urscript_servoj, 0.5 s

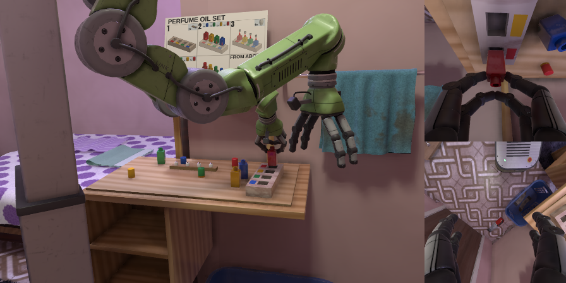R joints 4 -31 77 69 119 149 25, 460 -236 240, 2 0 -100, -1 100 0, 126, tips 18 -74 147, 18 74 147, -18 74 147, -18 -74 147. L joints -8 17 12 65 129 83 120, 676 216 120, 44 38 -81, -67 75 -1, 25, tips 18 21 146, 18 -20 145, -18 -5 140, -18 5 140. Torso joints 829. Base. Camera -121 -807 472, 45 86 -24, 88 -48 -4
servoj([0.0614, -0.5454, 1.3501, 1.2120, 2.0684, 2.5983, 0.4296]) # right
rq_move(0) # right
set_thumb([0.018, -0.074, 0.147]) # right
set_index([0.018, 0.074, 0.147]) # right
set_middle([-0.018, 0.074, 0.147]) # right
set_ring([-0.018, -0.074, 0.147]) # right
servoj([-0.1318, 0.2958, 0.2090, 1.1404, 2.2535, 1.4519, 2.0898]) # left
rq_move(204) # left
set_thumb([0.018, 0.021, 0.146]) # left
set_index([0.018, -0.020, 0.145]) # left
set_middle([-0.018, -0.005, 0.140]) # left
set_ring([-0.018, 0.005, 0.140]) # left
set_torso([0.829])
set_base([0.000, 0.000, 0.0000])

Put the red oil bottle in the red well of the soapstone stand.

servoj([0.0575, -0.5444, 1.3506, 1.2106, 2.0659, 2.5996, 0.4317]) # right
servoj([-0.1306, 0.3077, 0.2040, 1.1283, 2.2560, 1.4459, 2.0935]) # left
rq_move(234) # left
set_thumb([0.018, -0.005, 0.134]) # left
set_index([0.018, 0.015, 0.127]) # left
set_middle([-0.018, 0.012, 0.129]) # left
set_ring([-0.018, -0.013, 0.129]) # left
set_base([0.005, -0.005, 0.0071])
